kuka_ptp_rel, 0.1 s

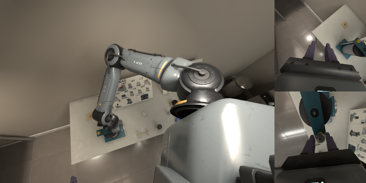R joints 75 28 -121 106 -57 -22 -42, 337 -139 247, -1 -1 -100, 46 -89 0, 38. L joints 67 59 -105 118 -23 -40 -80, 470 197 344, 55 -21 -81, -36 -93 0, 34. Torso joints 737. Camera 174 -61 1050, 10 -43 -90, -97 -22 0

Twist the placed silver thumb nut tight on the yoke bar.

R: PTP_REL {A1 1.16, A2 -0.41, A3 -1.67, A4 0.37, A5 1.55, A6 0.53, A7 -10.74}
